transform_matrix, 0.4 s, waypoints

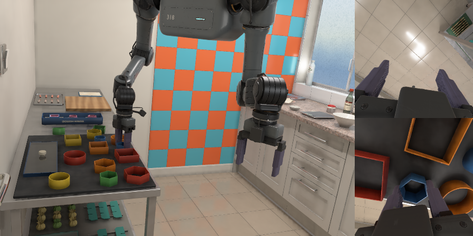R 158 -222 38, 0 0 -100, -10 -99 0, 47. L 274 420 190, 0 0 -100, 0 -100 0, 94. Base. Camera 1080 726 524, -78 -57 -26, -61 79 9
right matrix: 0.995 -0.102 0.004 0.158 -0.102 -0.995 -0.001 -0.222 0.004 0.001 -1.000 0.038; gripper: 0.047
left matrix: 1.000 0.000 0.000 0.274 0.000 -1.000 0.000 0.420 0.000 0.000 -1.000 0.190; gripper: 0.094
base: 0.000 0.000 0.000

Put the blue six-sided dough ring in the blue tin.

right matrix: 0.995 -0.101 0.000 0.158 -0.101 -0.995 -0.006 -0.222 0.000 0.006 -1.000 0.052; gripper: 0.045
left matrix: 1.000 0.000 0.000 0.273 0.000 -1.000 0.000 0.421 0.000 0.000 -1.000 0.190
